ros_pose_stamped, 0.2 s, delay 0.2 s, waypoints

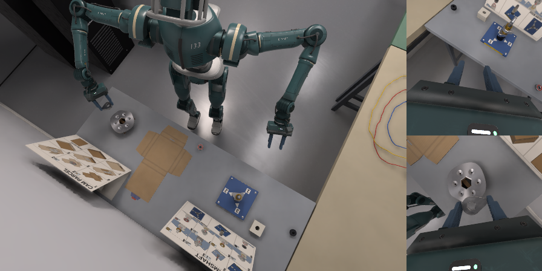R 376 -414 138, 33 31 -89, 69 -72 0, 56. L 367 516 185, 70 9 -70, 13 -99 0, 45. Base. Camera 706 314 1304, -25 -13 -96, -28 96 -5
right_pose: {position: {x: 0.3760, y: -0.4140, z: 0.1385}, orientation: {x: -0.902, y: -0.364, z: -0.216, w: 0.085}}
right_gripper: {position: 0.0562}
left_pose: {position: {x: 0.3667, y: 0.5161, z: 0.1847}, orientation: {x: -0.921, y: -0.061, z: -0.384, w: 0.025}}
left_gripper: {position: 0.0446}
base: {forward: 0.0000, left: 0.0000, turn_left: 0.000}

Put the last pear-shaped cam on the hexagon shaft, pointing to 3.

right_pose: {position: {x: 0.4228, y: -0.4183, z: 0.1839}, orientation: {x: -0.873, y: -0.429, z: -0.208, w: 0.103}}
right_gripper: {position: 0.0466}
left_pose: {position: {x: 0.3664, y: 0.5159, z: 0.1840}, orientation: {x: -0.921, y: -0.060, z: -0.384, w: 0.025}}
base: {forward: -0.0004, left: -0.0006, turn_left: 0.000}
